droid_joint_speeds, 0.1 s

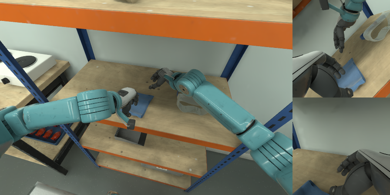R joints 59 9 -60 79 32 -47 76, 585 102 1045, 5 69 -72, 100 0 7, 39, tips 15 20 124, 21 74 125, 4 74 125. L joints 47 46 -59 139 18 -91 66, 422 151 1038, 20 -2 -98, -98 10 -20, 38, tips 15 -21 124, 21 -73 125, 4 -73 126. Torso joints 388. Camera 121 18 1444, 67 16 -73, 24 -97 0

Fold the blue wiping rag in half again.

[-0.31, 0.41, 0.09, 1.14, -0.28, -0.55, 0.37, 0.40, 0.000, 0.000, 0.000, 0.000, 0.000, 0.000, 0.000, 0.000, 0.000, 0.18, 0.19, 0.32, -0.01, 0.91, -0.22, -0.16, 0.41, 0.000, 0.000, 0.000, 0.000, 0.000, 0.000, 0.000, 0.000, 0.000, 0.001]
